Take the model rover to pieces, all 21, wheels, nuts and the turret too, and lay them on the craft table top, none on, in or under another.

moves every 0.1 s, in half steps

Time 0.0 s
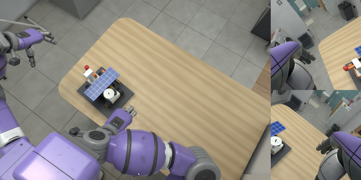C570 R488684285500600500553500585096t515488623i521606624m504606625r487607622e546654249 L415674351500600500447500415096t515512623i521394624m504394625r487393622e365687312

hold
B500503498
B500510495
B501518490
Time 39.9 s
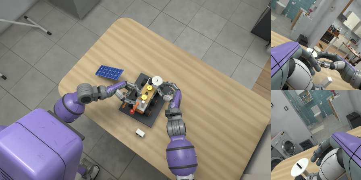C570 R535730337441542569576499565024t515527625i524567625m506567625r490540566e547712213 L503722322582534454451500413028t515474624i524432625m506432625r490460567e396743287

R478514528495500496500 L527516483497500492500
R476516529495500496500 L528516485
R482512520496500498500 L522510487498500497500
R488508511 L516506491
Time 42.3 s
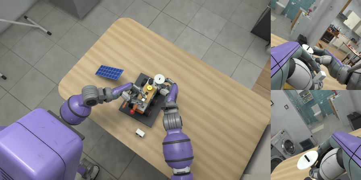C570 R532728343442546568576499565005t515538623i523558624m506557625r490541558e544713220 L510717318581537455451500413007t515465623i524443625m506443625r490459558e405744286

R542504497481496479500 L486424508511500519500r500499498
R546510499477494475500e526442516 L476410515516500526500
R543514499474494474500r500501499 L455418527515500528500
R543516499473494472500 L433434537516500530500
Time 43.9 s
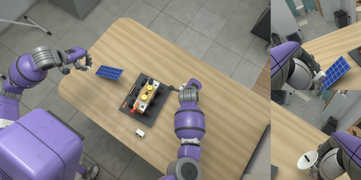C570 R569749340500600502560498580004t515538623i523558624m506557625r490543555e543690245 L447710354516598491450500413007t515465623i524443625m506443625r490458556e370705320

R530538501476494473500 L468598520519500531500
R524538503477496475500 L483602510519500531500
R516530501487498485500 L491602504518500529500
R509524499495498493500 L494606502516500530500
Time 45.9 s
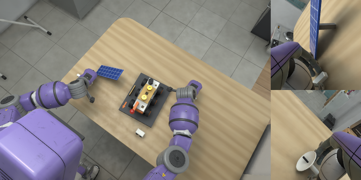C570 R574759340513599490558500582030t515524624i523569625m506569625r490540566e535693254 L441760358469594518450500413022t514472624i524436625m506435625r490459558e370720309

R504470495500498500500 L511482492497500495500i500491500m500497500r500501506
R511446488500492500500t500497500i500503500m500503500e537470469 L521470485495500489500i500497500r500501505
R520426476501482502500e551460451 L528466478491502480500i500502500
R529414465502476503500 L532468473486502473500i500504500r500500502
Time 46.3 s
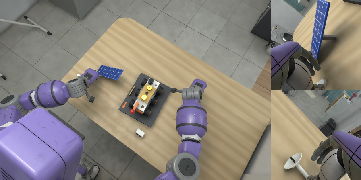C570 R578746336514599492550500587035t515522624i523572625m506572625r490540566e542688248 L446754354480597513449501414029t515475624i524429625m506432625r490460565e371720310

R536408457501474504500 L533472474484500470500
R531410451501472504500 L535474473484500470500e495498496
R515416445500472503500 L535476473485502472500
R492422440501472502500 L535476473485502472500
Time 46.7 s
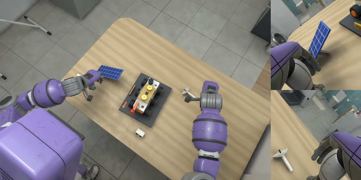C570 R582727326513599496532500595035t515522624i523572625m506572625r490540566e552680234 L454748348502600501449502414028t515475624i524432625m506432625r490460566e370720309

R462436436501472504500 L535478473484500470500
R436456437501474504500 L535478473485500469500
R419472444501474504500e519488426 L535480473486500470500
R411484450501472504500e513490439 L536480472485502472500
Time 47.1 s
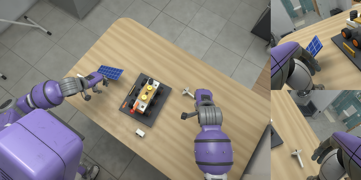C570 R568718313512599500512499599035t515522624i523572625m506572625r490540566e558676217 L463744341524597490449504414027t515475624i524432625m506432625r490460566e370723306

R406492454499472506500 L536480472484502470500
R404498458498474504500 L536482472485500472500
R399500461501472504500 L536484472485500472500
R399502464501472504500 L536486472486502470500
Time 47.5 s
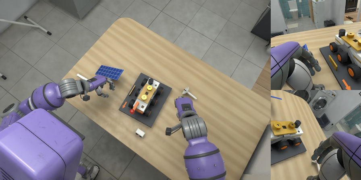C570 R550718305511599502494499600035t515522624i523572625m506572625r490540566e559677207 L471740335541589480449504414027t515475624i524432625m506432625r490460566e371727303

R399502468501474504500 L536484472485500469500
R397502475499474506500e501498494 L538484471484500470500
R396500485500472503500 L539486472485502472500
R393500497500472503500 L541488471484502470500
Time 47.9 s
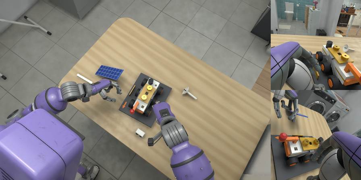C570 R525718299508600505472498596035t515522624i523572625m506572625r490540566e559677206 L481735328561573469450506414027t515475624i524432625m506432625r490460566e374732297

R396502512501474504500 L539490472485500472500
R404504526501474504500 L539490472486500470500
R406508537501472504500e484510578 L541492468485500469500
R421516537500476503500e484508568 L538496471486500473500
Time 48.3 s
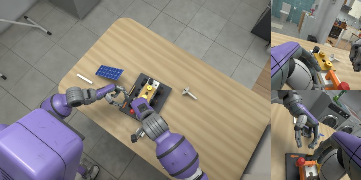C570 R504719306504600506454497589035t515522624i523572625m506572625r490540566e557679219 L490733321575554462451507413027t515475624i524432625m506432625r490460566e378738290

R445528526501484502500 L537500476490500483500
R472528515 L529504482495502489500
R489516505501498502500 L515502490
L503500498
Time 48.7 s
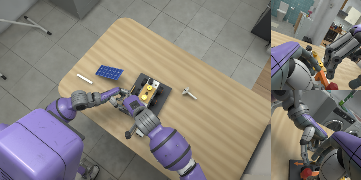C570 R499723308504600506450496586035t515522624i523572625m506572625r490540566e555681226 L495733318578547459451507413027t515475624i524432625m506432625r490460566e382741286

hold
L500500500
Lt500501501i500499501
Lt500508502i499490502m500508495
Lt499521502i496477502m499518480
Lt500530499i495470499m499521465
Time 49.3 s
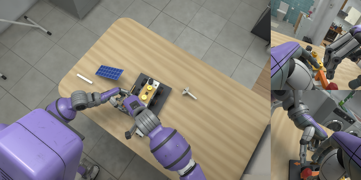C570 R499723308503600507449496586035t515522624i523572625m506572625r490540566e555681225 L495733318578547459451508413043t515488626i522415628m505447611r490460566e382741286

Lt500529497i494474496m500515460
Li495485496m501505474
Lm501502489
Lm501500494
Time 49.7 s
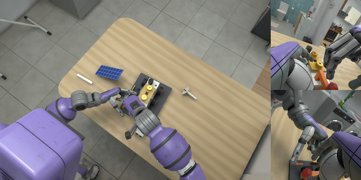C570 R499723308503600507450496586035t515522624i523572625m506572625r490540566e555681225 L495733318578547459451508413071t515512623i516394624m506456578r490460566e382741286

hold
Lm500500497
hold
R500506500502500499500 L503504498499500498500t500490502i499512502
R498518501502500496500 L511508495498500497500
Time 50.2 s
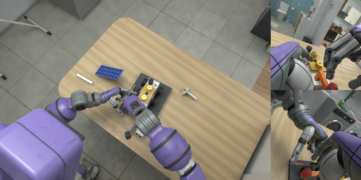C570 R499724308504600507449496586035t515522624i523572625m506572625r490540566e555682225 L495733318579547459451508413068t515510623i515397624m506456574r490460566e382741286

R497524500502500496500 L516512491497500495500t500492501
R497524500504500495500 L516512491497500495500t500496500i500504500
R500520500504502495500 L514510492497500495500t500497500
R501516502 L513508494t500499500i500501500
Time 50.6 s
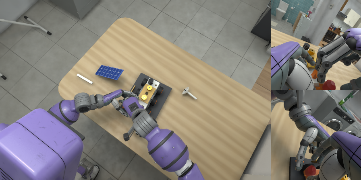C570 R498728308507599509450496586035t515522624i523572625m506572625r490540566e554684225 L498735316580543458451507413054t515501625i515407625m506456574r490460566e384742284

R501514502 L509506496t500493501i500508501m500500499r500500499
R498512501 L507504495t500499500i501500500m501500500r500500501
R498508501 L505502497t500497500i500503500m500500499r499500500
R500506500 L505502497t500501499i500496499m500500501r500500501
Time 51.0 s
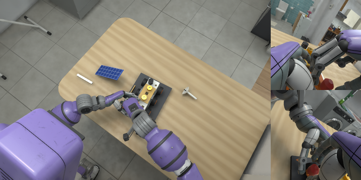C570 R498731309508599509450496587035t515522624i523572625m506572625r490540566e554686225 L500736315580543458451507413049t515498625i515410626m507456574r490460566e386743283

Rt500506500i500495500m500495500 L503502498t500498500i500504500
R503502500 L502502499501500502500t500493500i500510500
R501500502498500501500i500495500m500495500 Lt500489500i500512500
Rt500504500i500495500m500495500 L500500500501500502500t500490500i500510500
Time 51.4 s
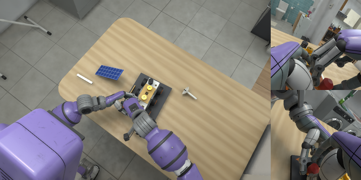C570 R499732309507599509450496587025t515527624i523567625m506568625r490540566e554686225 L501736315580543458451507413041t515492625i515416626m506456575r490460566e386743283

R500500500500500503500t500504500i500495500m500495500 L500500500502500503500t500502500i500501500
R500500500498500504500t500504500i500495500m500495500 L500498500t500492499i501512499m500500498r500500498
Rt500499500i500495500m500495500 L500498500501500502500t501480498i502522497m500500497r500500497
R500500500500498503500i500495500m500495500 L500500500501500502500t502471496i503530494m500500497
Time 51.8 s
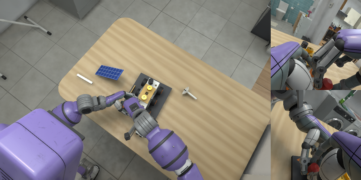C570 R499732309505600508450496587018t515529625i523562626m506562625r490540566e554686225 L501736315579545459451508413040t515492624i515417625m506456574r490460565e387743283

R500500500500498503500i500499500m500495500 L499498498502500503500m500500497r500500497
R500500500497500502500t500506499i500497499m500498499 Lt502470495i503531493m500500497r500500497
R500498500t501517495i499492497m499494496r500501498 L500498500501500502500m500500497
R499492498t503526491i498487495m499490494r500500497 Lm500500497r500500497
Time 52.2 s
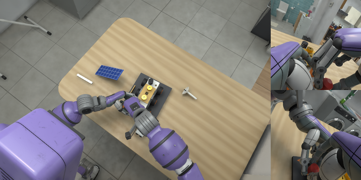C570 R499732309504600506450496586015t515530624i524560625m506559625r490540565e554686225 L501736315578547460451508413038t515491625i515418625m506456569r490460561e387743283

R500486497m499489494r500500497 Lm500500497
R499482498t503524491i497487495m500488494r500500497 Lt500470495m500500497r500499497
R499478498t503525490i497486494m500487494r500500497
R500480500r500500497 Lm500500497r500499498
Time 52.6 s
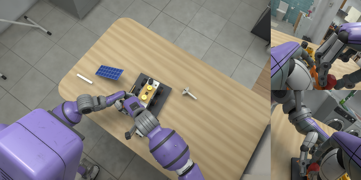C570 R498728308504600506450496586012t515532624i524559625m506559625r490540561e554684225 L501736315578547460451508413038t515491625i515418625m506456566r490459558e387743283

R507476495r500501497 L499498498
R516466488r500501497e510476483 L499492498
R523458484e511472478 L500482497m500499499r500499499
R522458482e510476476 L500470497
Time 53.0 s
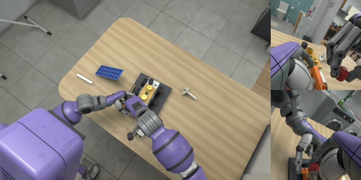C570 R501721307504600506450496586012t515532624i524559625m506559625r490541557e556680223 L501735315578548460451507413038t514490625i514417625m506456563r490458557e388744284

R515468487r500501499e508482480 L498470497
R505484494 L497478495t503473495
R500496497500500500500
hold
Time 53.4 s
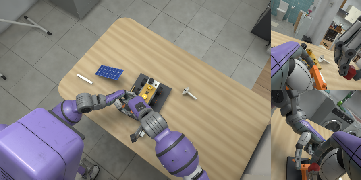C570 R504717305504600506450496586012t515532624i524559625m506559625r490542557e557678220 L501732315578548459451507413038t515489624i513417625m506455563r490457556e389743285

hold
L499498498499500498500t501473495
L498504501496500501500
L500506503495500503500
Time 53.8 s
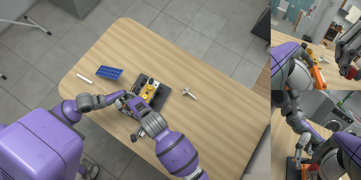C570 R504717305503600507450496586012t515532624i524559625m506559625r490542557e557678220 L501732315578547459450505413038t515489624i514417625m506455563r490457556e389743285

L500506503495500503500
L501506502496500501500
R500500500 L501504502496500501500
L500504503
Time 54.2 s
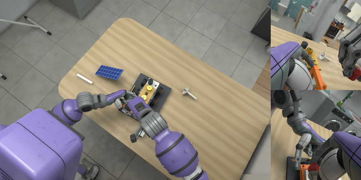C570 R503717305504600507450496586012t515532624i524559625m506559625r490542557e557678220 L501734315577547457450501413039t515491624i515418625m506455563r490457556e389743285

hold
Lt500470495
L500500500
hold
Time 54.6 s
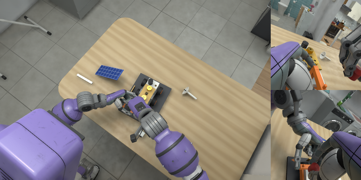C570 R504717305504600507450496586012t515532624i524559625m506559625r490542557e557678220 L501734315577547456450500413039t514491624i515418625m506455563r490457556e389743286

L500494500
L500490500
L500488500
L501488502
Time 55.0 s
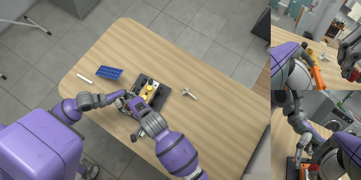C570 R504717305504600507450496586012t515532624i524559625m506559625r490542557e557678220 L501733315577547456450500413039t514491624i515418625m506455563r490457556e390743286

L501488502
L500488500t503470495
L500488500
L502488499
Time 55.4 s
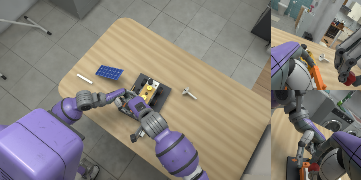C570 R504717305504600507450496586012t515532624i524559625m506559625r490542557e557678220 L501730316577547456450500413039t513491624i515418625m506455563r490457556e390743287

hold
L500498500
hold
hold
R515504490500498500500 L493482507506502505500
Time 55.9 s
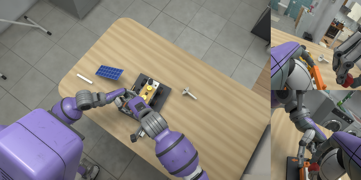C570 R504717305504600507450496586012t515532624i524559625m506559625r490542557e557678220 L501729315577547456450500413039t514491624i515418625m506455563r490457556e391742287

R530512476498494501500 L482464520511504512500t504470495
R545530463498488501500 L466464541517506517500
R555546456498484501500 L450478557523508523500
R560556453496480501500 L440486567527510528500
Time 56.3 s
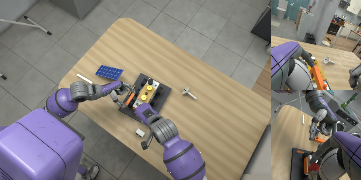C570 R511722299503600506445496583012t515532624i524559625m506559625r490542557e558680210 L496724322570558459447504415039t515491624i515418625m506455563r490457556e388736299

R562560449496480501500 L438490571527512528500
R562562449496480501500 L439492570527510528500
R560562450496480501500 L440494567527510528500
R560562453496480501500 L440496567526510526500
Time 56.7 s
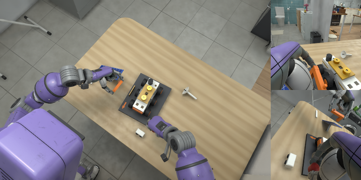C570 R526736287501600503432498573012t515532624i524559625m506559625r490542557e558684198 L480722339551581470439509422039t515491624i515418625m506455563r490457556e379724310

R558566457496480501500e496510473 L441496569526510526500
R554570459497480500500e496512483 L442496568527510528500
R549570463497480500500e496516491 L441500566527510528500
R537560469497484500500 L441504566527510528500
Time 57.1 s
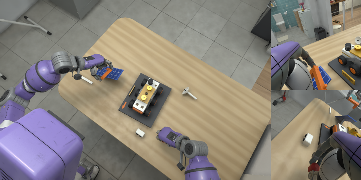C570 R536749279500600501423499563012t515532624i524559625m506559625r490542557e557687193 L468722352534592482432511428039t515491624i515418625m506455563r490457556e373714316

R523546481497488500500 L443506565526508526500
R512534489 L443512565526508526500
R507524495 L441518566527510528500
R502514499 L443528562527510528500
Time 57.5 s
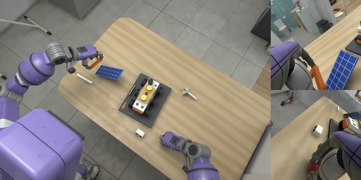C570 R541759275500600500418500558012t515532624i524559625m506559625r490542557e556690194 L453725369512599502424510436039t515491624i515418625m506455563r490457556e368707318

R501508502t502519493i498489496m499490496r500501499 L449542556527510528500
R500504500t500507498i499496499m500497499r500501500 L459560546528510526500
R500502500498500501500t500499500i500501500m500501500r500499500 L471572535528510526500
Rt500499500i500501500r500499501 L479584522526508526500
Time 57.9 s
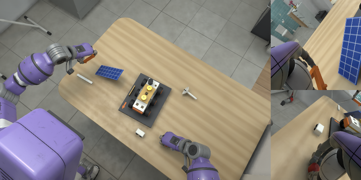C570 R541760275500600499418500558014t515530624i524560625m506560625r490543556e556691194 L443737380493597521418506444039t515491624i515418625m506455563r490457556e366707317

Rt500499500i500502500m500502500 L486592512526508526500
Rt500498500i500502500m500502500 L492588506525508524500
Rt500495500i500507500m500507500r500500501 L497574502521508519500
Rt500491500i499511500m500511500r500499505 L498554501514506512500
